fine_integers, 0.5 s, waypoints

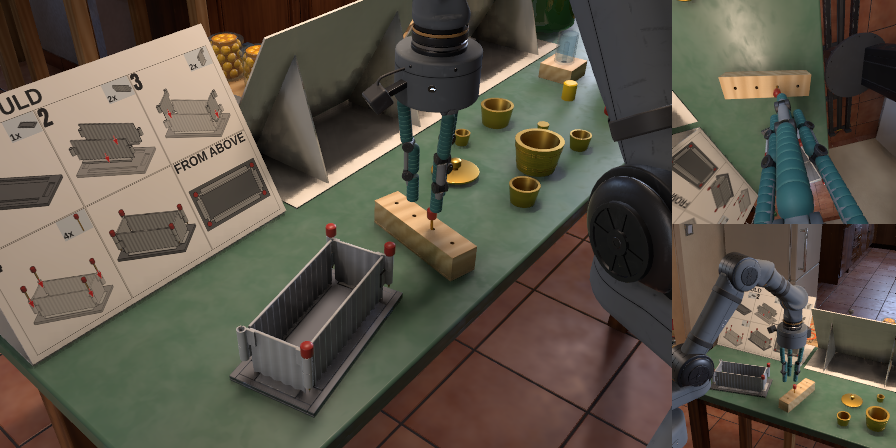R 534 -227 111, -1 1 -100, -88 -47 0, 28. Base. Camera 106 425 614, 55 -60 -58, -75 -66 -2
53413,-22708,11061,-26883,16196,121,2848,0,0,0

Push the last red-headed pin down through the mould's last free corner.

53684,-24749,9996,-26860,16183,-88,2849,1,4,0
